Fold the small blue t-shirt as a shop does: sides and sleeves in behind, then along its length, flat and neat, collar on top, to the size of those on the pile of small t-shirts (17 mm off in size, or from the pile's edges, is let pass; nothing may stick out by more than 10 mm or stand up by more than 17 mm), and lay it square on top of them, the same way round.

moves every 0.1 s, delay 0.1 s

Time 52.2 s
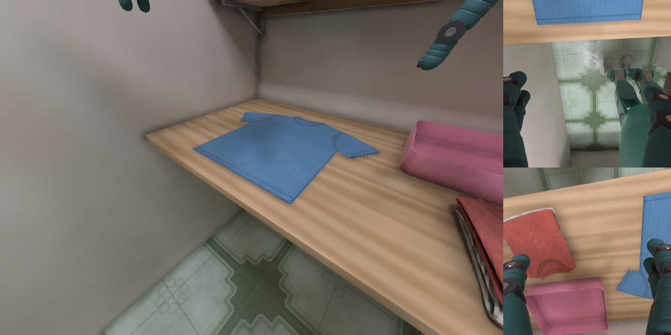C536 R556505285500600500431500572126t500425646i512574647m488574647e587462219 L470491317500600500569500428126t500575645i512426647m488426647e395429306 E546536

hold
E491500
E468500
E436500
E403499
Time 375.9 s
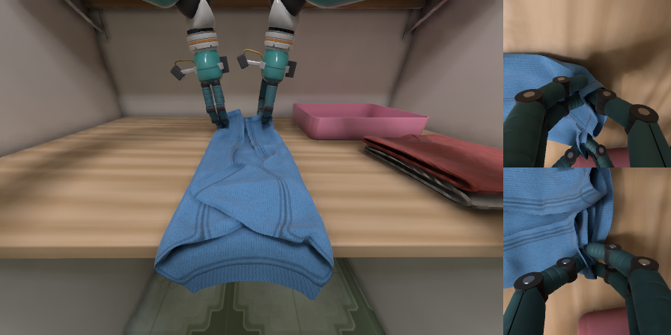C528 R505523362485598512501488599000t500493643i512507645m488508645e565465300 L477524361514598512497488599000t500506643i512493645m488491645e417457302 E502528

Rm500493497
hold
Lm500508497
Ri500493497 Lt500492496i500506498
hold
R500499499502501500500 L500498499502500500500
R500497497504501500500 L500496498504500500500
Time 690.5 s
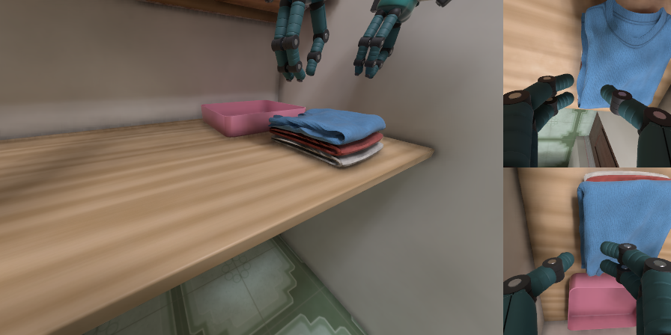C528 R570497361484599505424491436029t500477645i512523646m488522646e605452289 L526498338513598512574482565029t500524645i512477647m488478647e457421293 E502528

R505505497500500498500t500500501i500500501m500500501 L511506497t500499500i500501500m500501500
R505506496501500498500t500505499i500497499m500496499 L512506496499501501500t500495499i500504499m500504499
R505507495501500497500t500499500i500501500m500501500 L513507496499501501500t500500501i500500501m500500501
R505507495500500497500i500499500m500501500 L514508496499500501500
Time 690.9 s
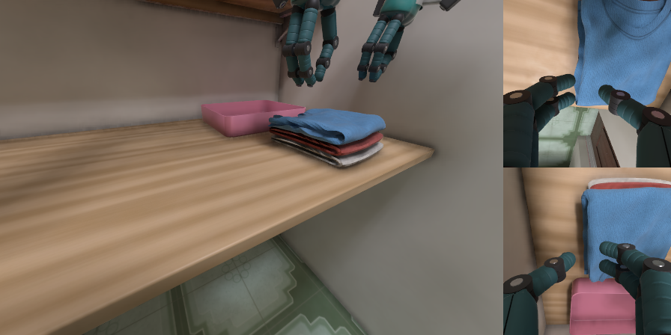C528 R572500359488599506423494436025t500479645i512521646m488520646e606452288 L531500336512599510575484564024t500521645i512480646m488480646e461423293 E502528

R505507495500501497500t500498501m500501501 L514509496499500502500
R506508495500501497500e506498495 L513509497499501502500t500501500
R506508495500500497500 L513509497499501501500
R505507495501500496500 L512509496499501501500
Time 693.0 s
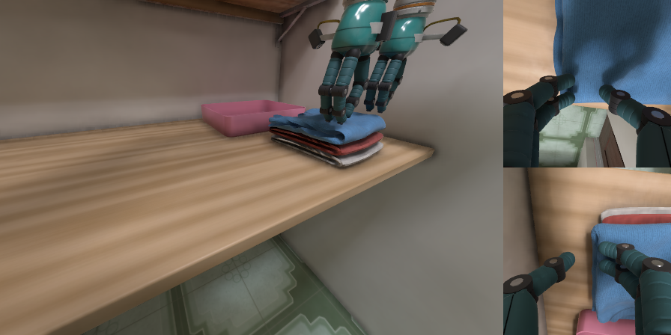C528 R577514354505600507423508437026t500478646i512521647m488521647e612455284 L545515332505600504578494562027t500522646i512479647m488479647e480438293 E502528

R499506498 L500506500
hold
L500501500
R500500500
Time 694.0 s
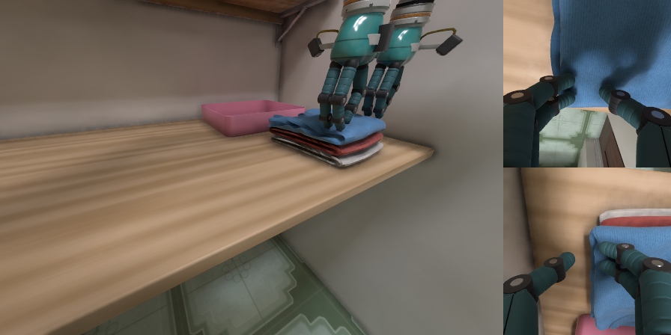C528 R577518353505600507423508437026t500478646i512521647m488521647e612457284 L545519332505600504578494562027t500522646i512479647m488479647e480439294 E502528

R500507500 L500507499
R500505499 L499505500
R500503499i500501500 L499503500
Li500500499
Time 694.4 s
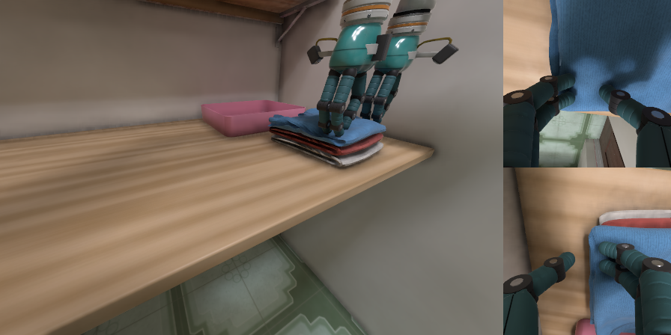C528 R577521353505600507423508437026t500478646i512521647m488521647e612459284 L545521331505600504578494562026t500522646i512479647m488479647e480441294 E502528

L500501500
hold
Li500499500m500499499
hold
Rm500500499
R500501500 Li500498501
R500502501
L500501500
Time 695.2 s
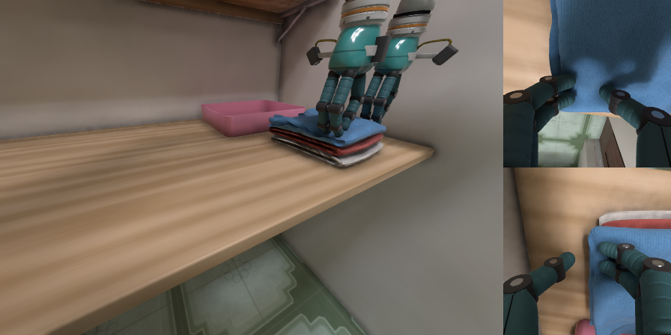C528 R577521353505600507423508437026t500478646i512521646m488521646e612459284 L545521331505600504578494562026t500522646i512479646m488479646e480441294 E502528

R500502500i500501501 Lm500500501
Rm500500501 L499501499
hold
hold
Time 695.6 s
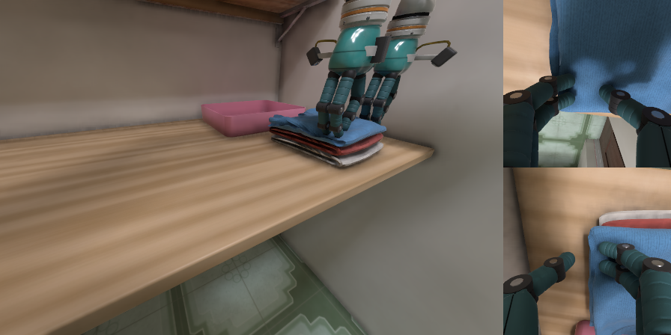C528 R577522353505600507423508437026t500478646i512521647m488521646e612459284 L545522331505600504578494562026t500522646i512479646m488479646e480441294 E502528

hold
Rm500501500
Lm500499501
hold
Ri500502501
Ri500502500 Lm500498500
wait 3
R500498500 L500499500
R500496500 L500497501
R500494501 L501494501m500499500
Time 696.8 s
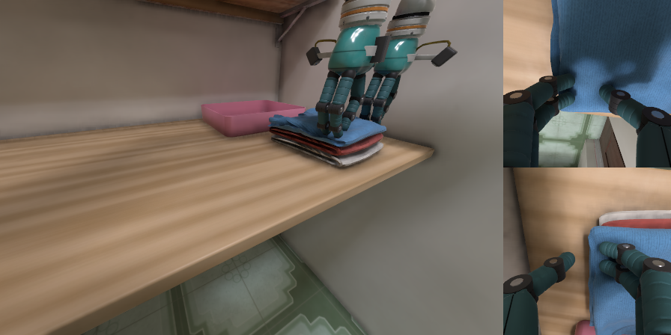C528 R577521353505600507423508437027t500478646i512521646m488521647e612459284 L545521331505600504578494562027t500522646i512479647m488479647e480440294 E502528

R500493500i500501501 L501493500
R500492500 L500492500i500500501m500501500
R500492501i500499500e499493500 L500492501i500501500
R500492502 L500492502
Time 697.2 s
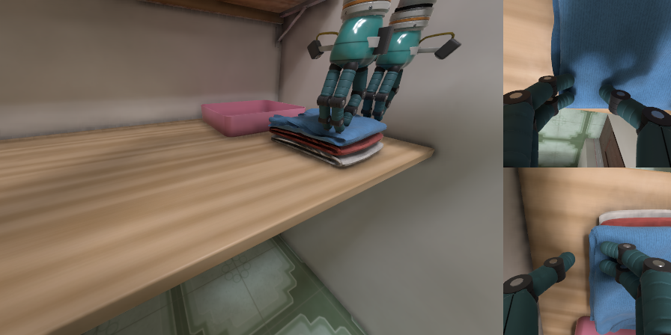C528 R577518353505600507423508437028t500478646i512523647m488521647e612458284 L545519331505600504578494562028t500522646i512478647m488478647e480439294 E502528

R499492502501500500500 L500493502
R497493503 L499494504
R496494506501500501500 L496494506
R493495509 L493495509
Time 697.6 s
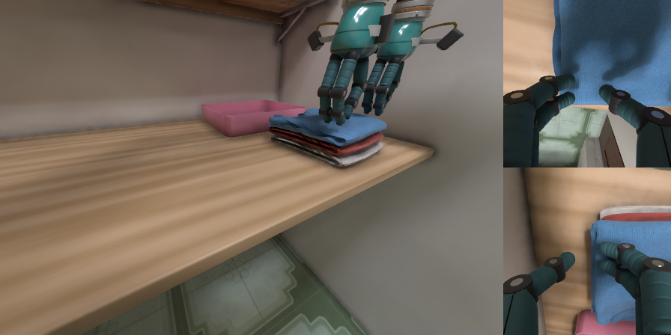C528 R576515354505600508423509437027t500478646i512522647m488521647e611455285 L545515332505600504578494562027t500522646i512479647m488479647e480438293 E502528

R491495511501500501500 L492496511e499499501
R490495511 L491496511
R491496511 L491496510500500501500
R492497510501500500500 L492498509
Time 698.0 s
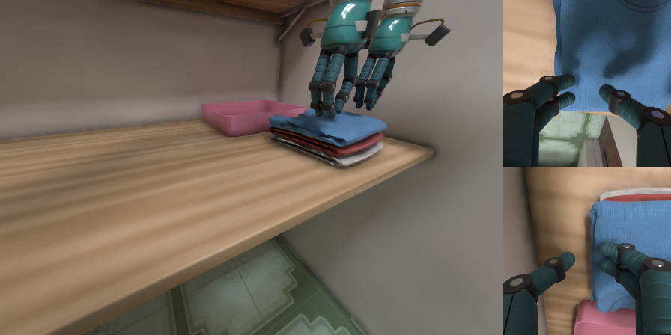C528 R573513358503600509422508437027t500478646i512522647m488521647e607455287 L542513336505600504578494562027t500522646i512479647m488479647e478438294 E502528

R493498510 L494498508
hold
L499500501
L500500500
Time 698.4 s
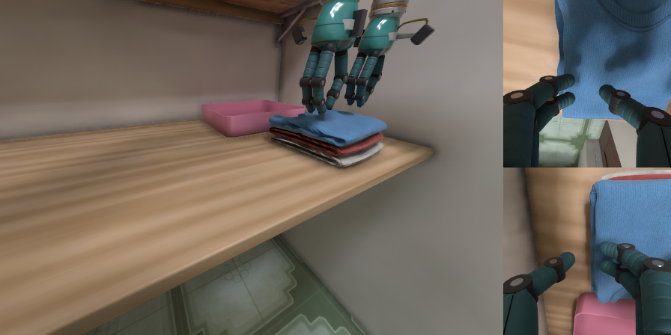C528 R570512362503599510423509437027t500478646i512522647m488521647e603456290 L539513340504600504578495563027t500522646i512479647m488479647e477439295 E502528

R500500500
hold
R500502501 L499503501
R500504502 L498505501
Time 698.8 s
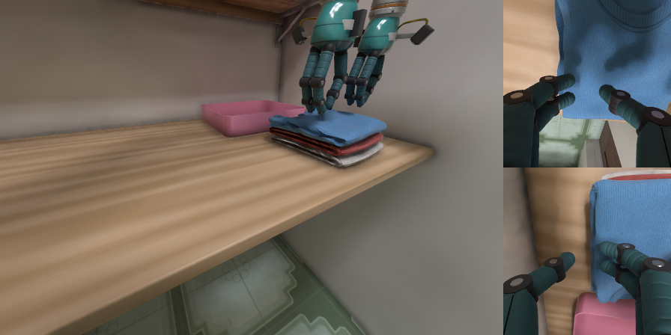C528 R570512362503599510422509437027t500478646i512522647m488521647e603456290 L539513340504600504578495563027t500522646i512479647m488479647e477439295 E502528

R499507502 L498507501
R499508502 L498507502
R499508502 L499508502
R499507501 L499507502
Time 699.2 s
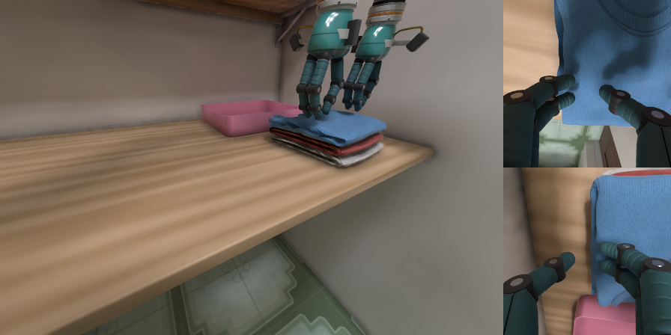C528 R570515363503599510422509437027t500478646i512522647m488521647e603457291 L538516340504600504578495563027t500522646i512479647m488479647e477440295 E502528

R499508501 L499507501
R499509500 L500508500
R500508500 L501508500
R500506500 L501507500
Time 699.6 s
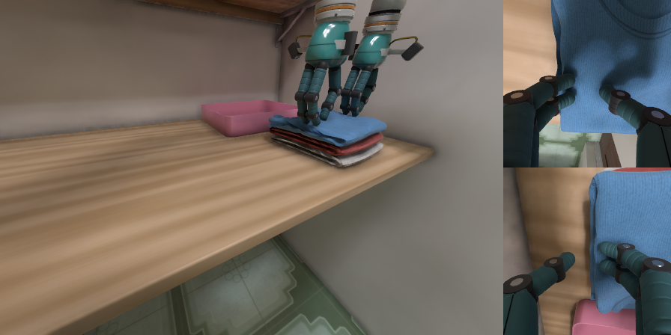C528 R569519363503599510422509437027t500478646i512522647m488521647e602459291 L538519341504600504578495562027t500522646i512479647m488479647e477442296 E502528

R500505500 L500506500
R500505499 L499505500
R501505499 L499504500
R502505500 L500504501
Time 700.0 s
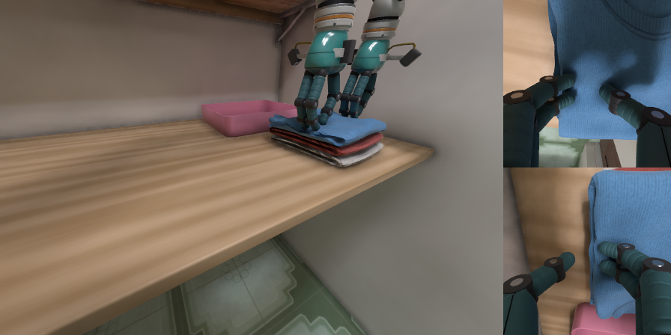C528 R569521363503599510422509437027t500478646i512521647m488521647e602460291 L538521341504600504578495563026t500522646i512479647m488479647e477443296 E502528

hold
L500502500m500499500
Rm500499500
Li500499500
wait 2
R500499500 L500498500i500499500
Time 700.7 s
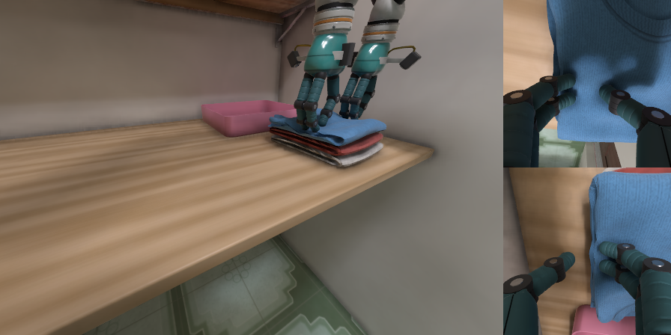C528 R570522363503599510422509437027t500478646i512521647m488521647e603461291 L538522341504600504578495563026t500522645i512479647m488479646e478444296 E502528

R500497500 L501496501m500498500
R500494500 L501494501
R500493500 L500493500m500499500
R500493501 L499493500
